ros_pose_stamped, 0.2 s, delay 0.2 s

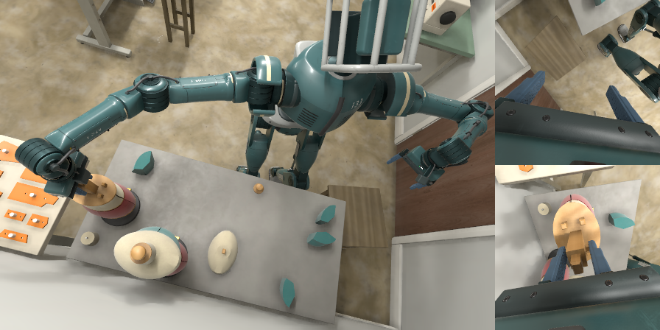R 342 -716 1073, 0 0 -100, -99 16 0, 38. L 280 310 1043, 0 0 -100, -80 -59 0, 106. Base. Camera 552 -374 1835, -34 15 -93, 3 99 15
right_pose: {position: {x: 0.3421, y: -0.7163, z: 1.0733}, orientation: {x: 0.649, y: -0.761, z: 0.000, w: 0.001}}
right_gripper: {position: 0.0377}
left_pose: {position: {x: 0.2803, y: 0.3098, z: 1.0434}, orientation: {x: 0.893, y: -0.451, z: 0.000, w: 0.000}}
left_gripper: {position: 0.1060}
base: {forward: 0.0000, left: 0.0000, turn_left: 0.000}

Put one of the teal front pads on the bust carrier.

right_pose: {position: {x: 0.3410, y: -0.7160, z: 1.1069}, orientation: {x: 0.649, y: -0.761, z: 0.000, w: 0.001}}
